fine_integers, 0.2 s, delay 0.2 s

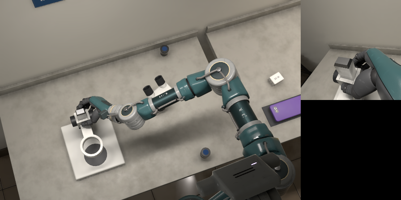R 605 137 988, 16 72 -67, 97 -24 -2, 37, tips 16 20 125, 21 71 125, 4 72 125, -13 71 122, -27 67 109. Base. Camera 119 236 2373, 27 -23 -94, -58 -81 3
60485,13701,98836,-19560,-15247,-8479,3684,1621,1952,12467,2107,7116,12535,403,7156,12463,-1275,7103,12176,-2721,6730,10866,0,0,0

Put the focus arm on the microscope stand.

60575,13643,98515,-19612,-15299,-8400,4652,1516,1347,12376,2087,7800,12535,399,7887,12473,-1277,7861,12167,-2725,7705,10865,-12,29,-1
